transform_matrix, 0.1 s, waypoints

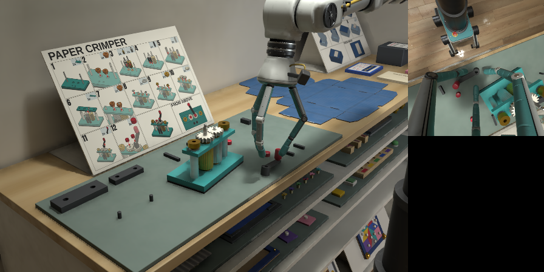R 352 -37 66, -5 20 -98, 75 66 10, 46, tips 0 -30 200, 25 14 200, -25 15 199. Base. Camera -152 692 485, 63 -66 -40, -72 -69 -1
matrix: -0.661 0.749 -0.050 0.352 0.728 0.656 0.200 -0.037 0.182 0.096 -0.979 0.066; gripper: 0.046; thumb: 0.000 -0.030 0.200; index: 0.025 0.014 0.200; middle: -0.025 0.015 0.199
base: 0.000 0.000 0.000

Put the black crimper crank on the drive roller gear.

matrix: -0.661 0.748 -0.049 0.348 0.727 0.656 0.200 -0.033 0.182 0.097 -0.978 0.056; gripper: 0.038; thumb: 0.000 -0.024 0.199; index: 0.019 0.011 0.198; middle: -0.020 0.011 0.198
